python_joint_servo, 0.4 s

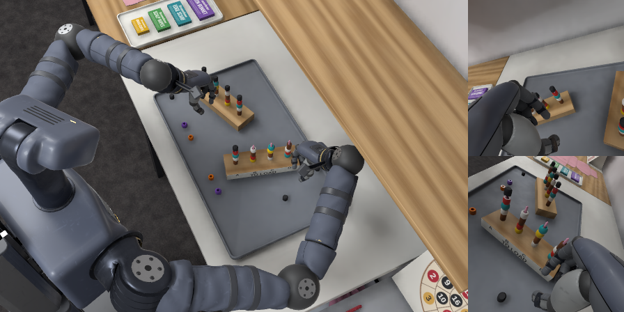R joints 63 38 -51 73 96 -81 -39, 587 -183 92, -18 8 -98, 35 94 1, 14, tips 15 26 125, 15 67 126, 6 44 74, -10 40 66, -22 39 59. L joints 84 39 -72 123 55 -96 91, 505 90 198, 4 -18 -98, -98 -18 -1, 14, tips 15 -26 124, 15 -68 126, 7 -43 74, -10 -40 66, -22 -39 59. Torso joints 629. Camera -8 -575 1301, 35 38 -85, 73 -68 -1
right.servo_j([1.102, 0.662, -0.899, 1.281, 1.681, -1.420, -0.680])
right.gripper.move(0.014)
right.move_thumb(0.015, 0.026, 0.125)
right.move_index(0.015, 0.067, 0.126)
right.move_middle(0.006, 0.044, 0.074)
right.move_ring(-0.010, 0.040, 0.066)
right.move_little(-0.022, 0.039, 0.059)
left.servo_j([1.464, 0.674, -1.255, 2.143, 0.963, -1.672, 1.585])
left.gripper.move(0.014)
left.move_thumb(0.015, -0.026, 0.124)
left.move_index(0.015, -0.068, 0.126)
left.move_middle(0.007, -0.043, 0.074)
left.move_ring(-0.010, -0.040, 0.066)
left.move_little(-0.022, -0.039, 0.059)
torso.move(0.629)

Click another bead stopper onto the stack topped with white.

right.servo_j([1.213, 0.441, -0.913, 0.762, 1.620, -1.414, -0.923])
right.move_index(0.015, 0.067, 0.125)
right.move_middle(0.006, 0.044, 0.073)
right.move_ring(-0.010, 0.040, 0.065)
right.move_little(-0.021, 0.040, 0.059)
left.servo_j([1.465, 0.674, -1.255, 2.145, 0.964, -1.673, 1.586])
left.move_index(0.015, -0.067, 0.126)
left.move_middle(0.006, -0.043, 0.073)
left.move_ring(-0.010, -0.040, 0.065)
left.move_little(-0.021, -0.039, 0.059)
